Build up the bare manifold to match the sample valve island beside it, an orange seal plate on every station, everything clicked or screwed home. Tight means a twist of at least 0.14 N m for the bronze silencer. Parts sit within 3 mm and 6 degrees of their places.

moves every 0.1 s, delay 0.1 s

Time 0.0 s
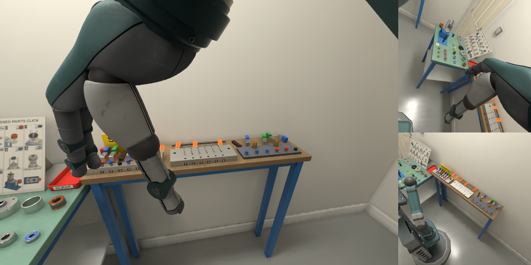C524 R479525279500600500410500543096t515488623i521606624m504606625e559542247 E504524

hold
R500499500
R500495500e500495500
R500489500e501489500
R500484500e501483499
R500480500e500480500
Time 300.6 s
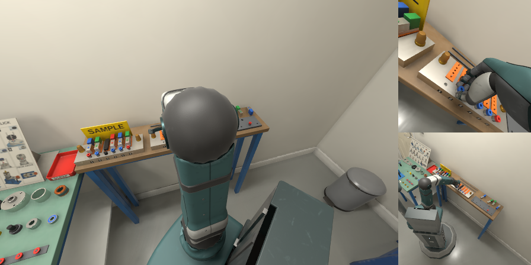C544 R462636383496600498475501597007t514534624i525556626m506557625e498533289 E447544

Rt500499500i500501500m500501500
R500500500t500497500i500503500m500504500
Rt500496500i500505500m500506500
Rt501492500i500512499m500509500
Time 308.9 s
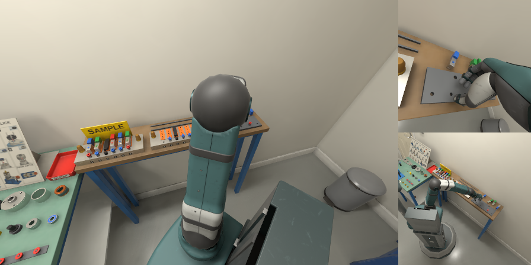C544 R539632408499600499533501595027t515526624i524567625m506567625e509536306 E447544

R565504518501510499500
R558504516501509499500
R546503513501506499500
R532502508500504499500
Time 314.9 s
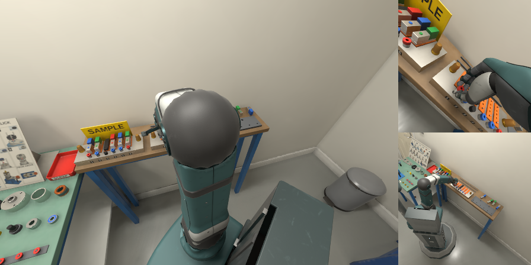C544 R455633381499600500462499593008t515535624i524558626m507557625e499533287 E447544

R500505500502504504500t502507498i498495498
R501504500
R500503501
R500504500
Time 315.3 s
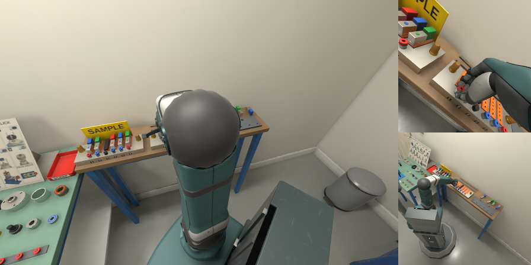C544 R455634381495600503466496594008t515534624i524558626m507557625e499533287 E447544

hold
hold
hold
R500502500
R500503500t501505498i500496498m500498499
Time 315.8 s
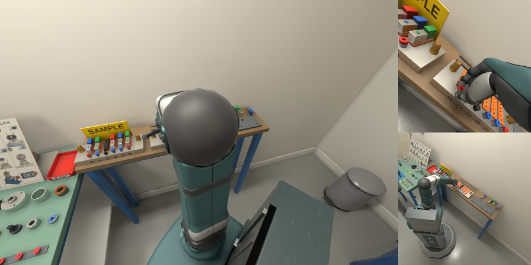C544 R455635381495600503466496594008t516534624i523558626m507557625e498533287 E447544

Rt500502500i500499500m500499500
R500501500t500499500i500501500m500501500
Rt500497500i499503500m500504500
Rt500495500i500505500m500505500
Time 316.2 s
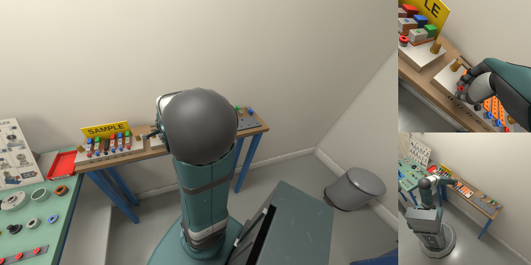C544 R455636381495600503466496594010t515533625i524559626m507557626e498533288 E447544

Rt500492500i500509500m500510500
Rt500495500i500506500m500507500
Rt500498500
hold
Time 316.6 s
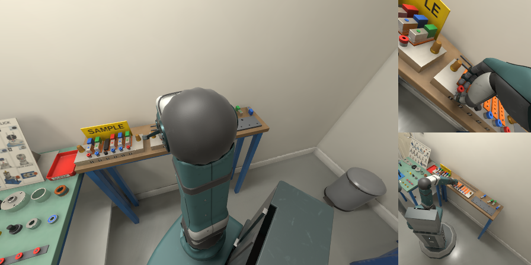C544 R455636381495600503466496594025t515526624i524567626m507566625e498533288 E447544

hold
R500498500
R500492500
R501486500
R505487495499498498500
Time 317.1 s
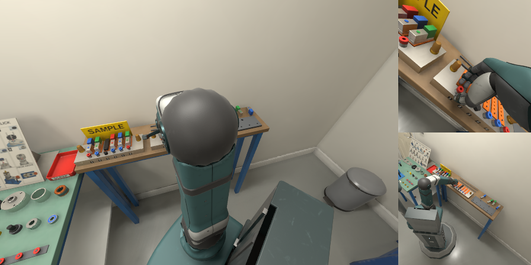C544 R455635381495600503466496594025t515527624i523567626m507567625e499533287 E447544

R508493492498497496500
R508501492498497496500
R506505494499498497500
R503507497
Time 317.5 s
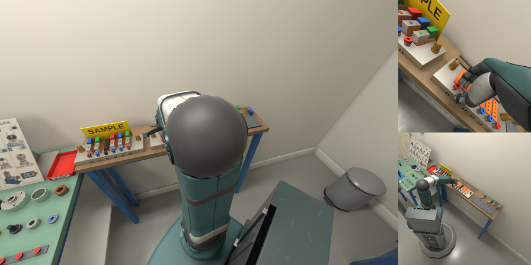C544 R457632378499600501463499593025t515527624i523567626m507567625e500533283 E447544

R501509499
R500511500
R501514499
R502515498498500499500i501502501
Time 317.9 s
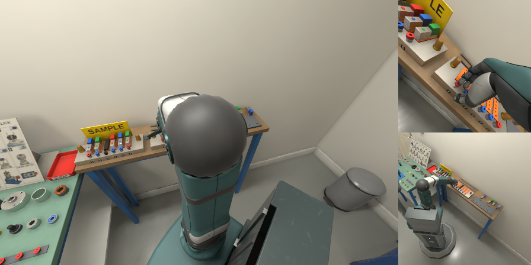C544 R457634378499600502462498593024t515527624i523565625m507567625e500533284 E447544

hold
Ri501503502
hold
Ri501504502
hold
R501511498i502505502
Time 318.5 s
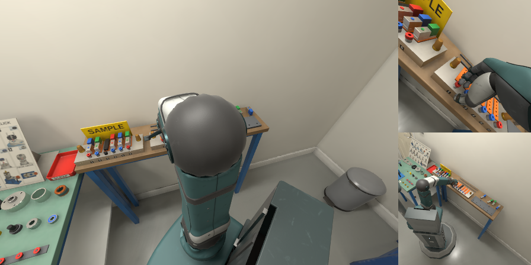C544 R457634378498600503463496593024t515527624i523565624m507567625e500533284 E447544

R501503498
R499494500i502505503
R493494507498498499500i502505502
R488499512499498499500i499500500
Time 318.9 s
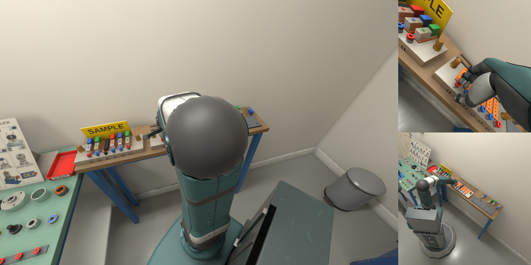C544 R457632378499600501462499593027t515527624i525570627m507567625e500533283 E447544

R491510510i499497499
R496515504i499497499
R499511500
Ri500499499
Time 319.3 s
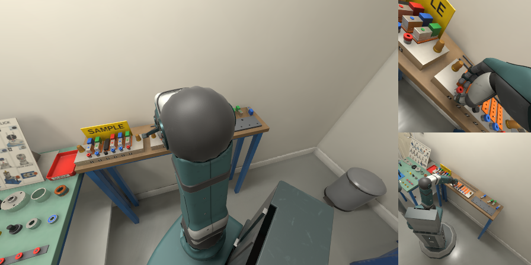C544 R454636381500600500461500592026t515527624i524568626m507567625e498533289 E447544

R500501500
Rt500505500i500494500m500495500
Ri500495500
Rt500505500i500495500m500495500
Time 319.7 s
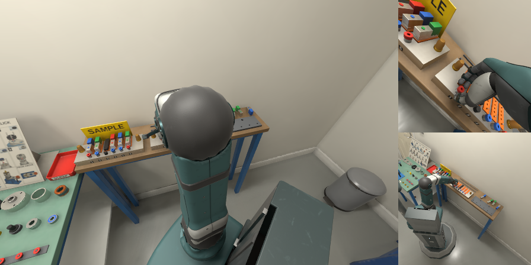C544 R454637381500600500461500592021t515529625i524564626m507565625e497533290 E447544

Rt500505500i500494500m500495500
Rt500505500m500495500
Rt500502500i500494500m500495500
Rt500499500i500498500m500495500
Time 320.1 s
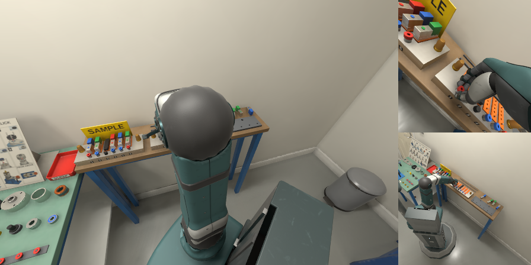C544 R454637381500600500461500592010t515533625i524559626m507559626e497533290 E447544

Rt500504499i499497499m500499499
Rt500509497i499496498m500498498
Rt501513497i499495498m499497498
Rt501511497
Ri498494498
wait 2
R500497500t501511497
R500495500
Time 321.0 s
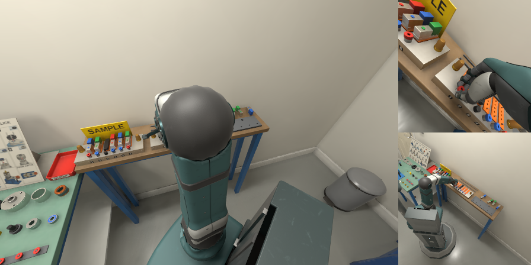C544 R454637381500600500461500592008t515534625i524558626m506557625e497533290 E447544

Rm500496498
R500496501i499493498
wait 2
R500498500t501509497i499495498m500498499
R500500500t500503499i499498499m500499500
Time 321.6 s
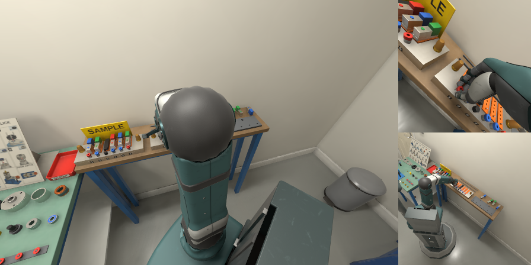C544 R455636381500600500461500592008t515534625i524558626m506556625e498533289 E447544

Rt500499500i500501500m500502500
R500498500t500497500i500503500m500504500
R500490499t500495500i500505500m500506500
R500483499t500492499i500509499m500509500
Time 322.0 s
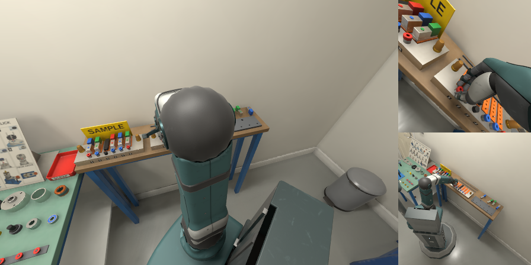C544 R454635381500600500461500592013t515531625i524560626m506558625e498533289 E447544

R500486499t500495500i500507500
Rt500498500i500504500m500505501
hold
hold
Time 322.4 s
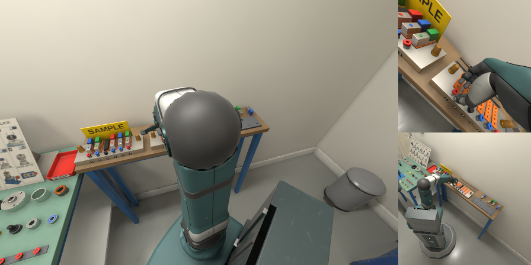C544 R454631381500600500461500592026t515526625i524567626m506567625e499533286 E447544

Rt501501500
Rt515507500i501512501m501505501
Rt539524492i502539497m501528504
Rt549542477i503562482m500560496
Rt536555461i501558473m498572480
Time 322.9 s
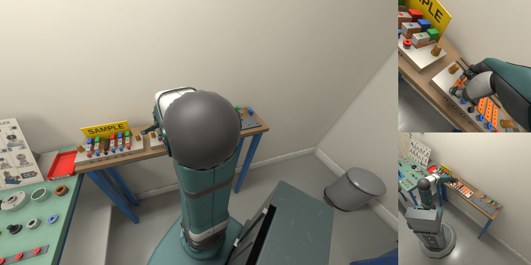C544 R454631381500600500461500592034t542539622i526593626m507584629e499533286 E447544

Rt504557456i500533480
Rt490538470i499513490
Rt489518485i500507493m499510491
Rt493504498i501500499m499497503
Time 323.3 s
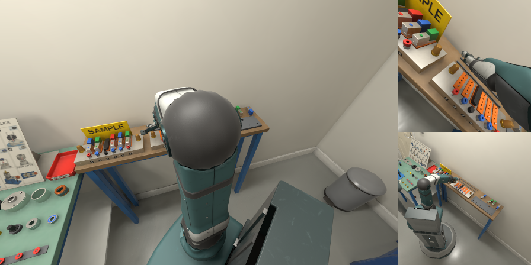C544 R454631381500600500461500592028t561600576i526639602m505647608e499533286 E447544

Rt496494509i502490508m500450520
Rt490486516i502479517m501401500
Rt481480517i502475517m501404457
Rt481483510m500444441
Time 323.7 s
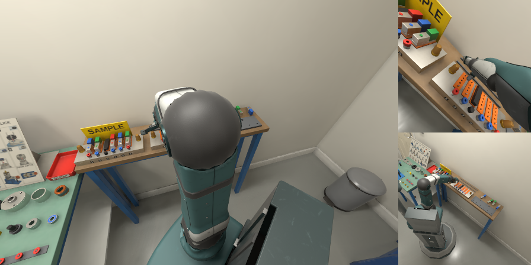C544 R454631381500600500461500592000t551593587i528626613m506572621e499533286 E447544

Rt485489506i500488506
Rt493495501
Rt497497501m500500493
R500498500t500498500m500501495
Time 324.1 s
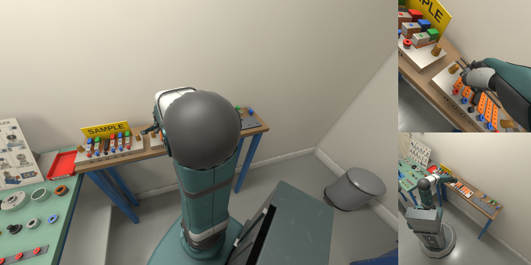C544 R454631381500600500461500592000t533580595i529610621m506539568e499533286 E447544

R500487500
R499474501500499499500t500499500
R495460502499496497500
R489453505498492495500
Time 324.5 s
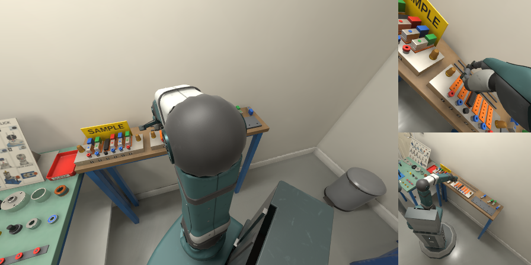C544 R454624381501600500460500592000t533578595i529610621m506540564e500533284 E447544

R478461510496484490500
R466473515494476485500
R453483521493468481500
R445487523492463480500
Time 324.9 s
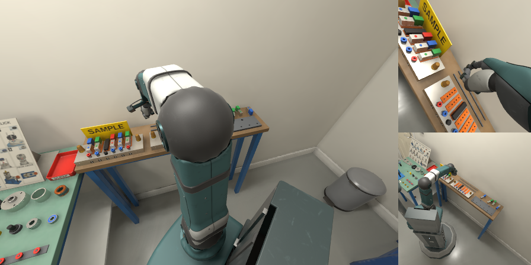C544 R444609386518598496438515577000t533578595i529610621m506540564e497533289 E447544

R439489525491461480500
R437491526491461482500
R442495523492465485500
R449497519493470488500
